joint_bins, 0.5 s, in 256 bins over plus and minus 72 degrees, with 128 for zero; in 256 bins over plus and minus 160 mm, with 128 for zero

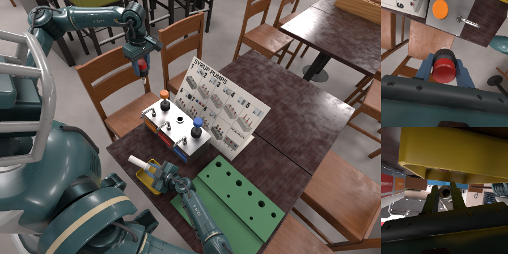R joints 59 61 -101 120 -50 26 -108, 287 -63 47, -11 88 -47, -91 -28 -31, 24. L joints 111 39 -93 91 -73 100 148, 480 184 304, 0 0 -100, -100 -10 0, 44. Torso joints 340. Base. Camera 122 -376 850, 45 35 -82, 69 -72 7

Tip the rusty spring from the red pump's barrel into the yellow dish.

128 127 127 124 144 134 158 35 128 128 128 128 128 128 128 78 128 128 128 128
